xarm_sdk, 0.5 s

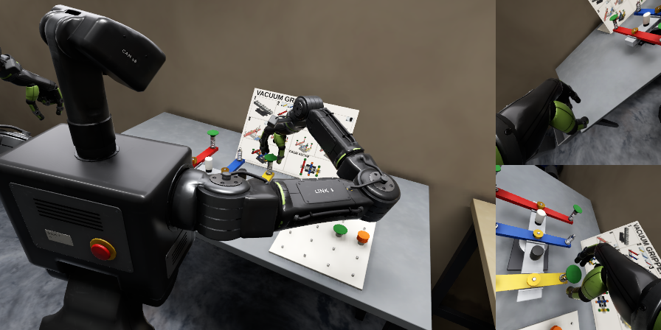R 496 -234 167, 0 0 -100, 67 75 0, 54, tips 15 12 125, 24 81 125, 6 81 125, -10 42 63, -21 40 57. L 332 421 265, 0 0 -100, -94 34 0, 20, tips 15 -22 124, 15 -71 125, 7 -44 74, -10 -40 66, -21 -39 60. Base. Camera -359 -344 660, 83 18 -53, 25 -97 6
right.set_servo_cartesian([495.5, -234.4, 167.3, 179.8, 0.0, 138.3])
right.set_gripper_position(476)
right.move_thumb(14.8, 12.3, 124.5)
right.move_index(23.5, 81.0, 125.4)
right.move_middle(6.2, 81.2, 125.1)
right.move_ring(-10.2, 41.6, 63.0)
right.move_little(-21.5, 39.9, 57.3)
left.set_servo_cartesian([331.7, 420.9, 265.3, 179.9, -0.1, -109.7])
left.set_gripper_position(181)
left.move_thumb(15.2, -22.2, 124.1)
left.move_index(15.3, -71.4, 125.3)
left.move_middle(6.6, -43.7, 73.9)
left.move_ring(-9.9, -40.1, 66.1)
left.move_little(-21.1, -39.5, 59.6)
base.move(0.0, 0.0, 0.0)

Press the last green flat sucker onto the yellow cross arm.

right.set_servo_cartesian([465.2, -295.7, 181.1, 179.8, 0.2, 129.2])
right.set_gripper_position(479)
right.move_thumb(14.9, 11.6, 124.5)
right.move_index(23.4, 80.9, 125.5)
right.move_middle(6.2, 82.1, 125.1)
right.move_ring(-10.2, 40.2, 65.3)
right.move_little(-21.2, 39.6, 58.5)
left.set_servo_cartesian([331.5, 421.0, 265.4, 179.9, -0.2, -109.7])
left.set_gripper_position(179)
left.move_thumb(14.5, -22.3, 124.1)
left.move_index(15.1, -71.8, 125.1)
left.move_middle(6.6, -43.5, 73.9)
left.move_ring(-9.9, -40.0, 66.2)
left.move_little(-20.8, -39.5, 59.7)
